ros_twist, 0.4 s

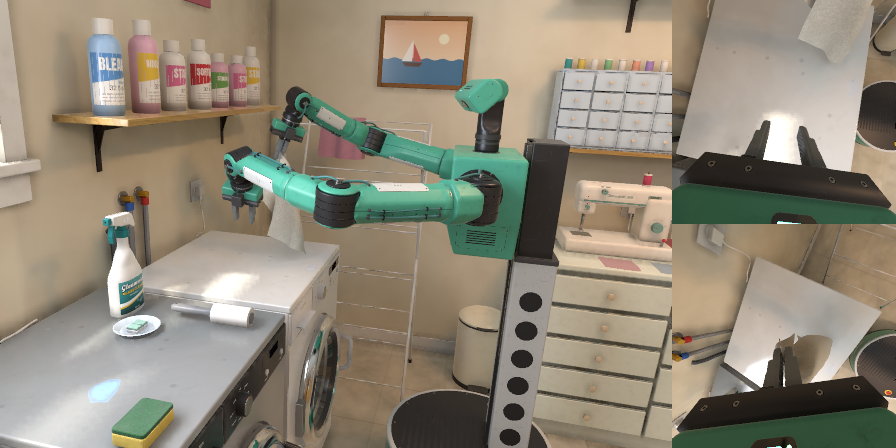R 745 -63 354, 34 0 -94, -77 -57 -28, 4. L 754 212 198, 14 -41 -90, -99 -3 -14, 40. Camera 148 1584 603, 22 -94 -27, -97 -24 4

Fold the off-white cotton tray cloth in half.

right_twist: {linear: {x: -0.031, y: 0.012, z: 0.051}, angular: {x: -0.26, y: -0.07, z: 0.62}}
right_gripper: {position: 0.006}
left_twist: {linear: {x: -0.047, y: 0.003, z: -0.052}, angular: {x: -0.46, y: 0.09, z: -0.05}}
left_gripper: {position: 0.053}
